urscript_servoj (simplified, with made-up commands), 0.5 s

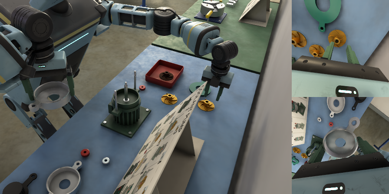R joints 141 63 -71 134 -56 109 128, 315 -260 259, 0 0 -100, -76 -65 0, 99. L joints 122 16 -96 42 96 -88 -64, 687 212 65, -1 0 -100, 100 2 -1, 40. Torso joints 367. Base. Camera 793 -615 707, -34 68 -65, 88 47 3
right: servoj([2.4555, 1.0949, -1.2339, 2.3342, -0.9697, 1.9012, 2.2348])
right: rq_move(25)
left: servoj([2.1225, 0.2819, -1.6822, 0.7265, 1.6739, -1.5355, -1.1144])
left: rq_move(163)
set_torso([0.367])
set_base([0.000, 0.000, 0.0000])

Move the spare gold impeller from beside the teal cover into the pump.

right: servoj([2.4561, 1.0943, -1.2335, 2.3329, -0.9688, 1.9021, 2.2349])
right: rq_move(47)
left: servoj([2.1085, 0.3459, -1.6828, 0.8601, 1.6580, -1.5093, -1.0445])
set_base([0.000, 0.000, -0.0001])
